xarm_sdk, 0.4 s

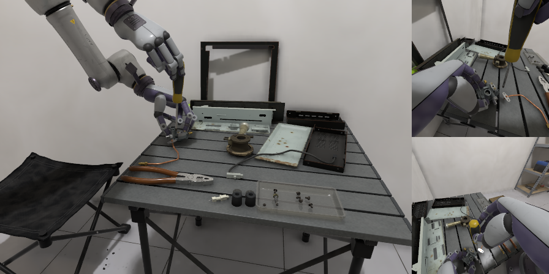R 571 27 196, 48 -9 -88, -19 -98 0, 16, tips 16 35 137, 24 73 138, 5 62 138, -11 30 86. L 601 62 23, -30 -55 -78, -88 48 0, 30, tips 17 -29 136, 24 -73 137, 6 -79 137, -11 -28 70. Camera 145 -487 320, 66 63 -40, 69 -72 -1
right.set_servo_cartesian([570.8, 26.8, 196.0, -179.8, -28.9, -10.8])
right.set_gripper_position(132)
right.move_thumb(15.9, 34.6, 137.0)
right.move_index(24.4, 73.5, 138.2)
right.move_middle(5.5, 61.6, 138.2)
right.move_ring(-10.9, 30.0, 85.6)
left.set_servo_cartesian([601.4, 61.8, 22.9, 179.8, -38.7, -118.5])
left.set_gripper_position(245)
left.move_thumb(16.8, -29.0, 136.2)
left.move_index(24.5, -73.2, 137.0)
left.move_middle(5.5, -78.7, 136.9)
left.move_ring(-11.0, -28.0, 70.4)

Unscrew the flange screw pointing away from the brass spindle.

right.set_servo_cartesian([561.9, 19.8, 215.4, -178.1, -33.0, -4.1])
right.set_gripper_position(114)
right.move_thumb(15.9, 36.4, 136.4)
right.move_index(24.4, 72.0, 137.7)
right.move_middle(5.5, 61.5, 138.2)
right.move_ring(-10.9, 29.5, 85.4)
left.set_servo_cartesian([599.5, 61.0, 18.3, 179.7, -38.5, -118.5])
left.set_gripper_position(123)
left.move_thumb(12.9, -49.0, 130.2)
left.move_index(25.5, -69.3, 135.9)
left.move_middle(5.5, -60.6, 129.8)
left.move_ring(-11.0, -28.5, 70.6)
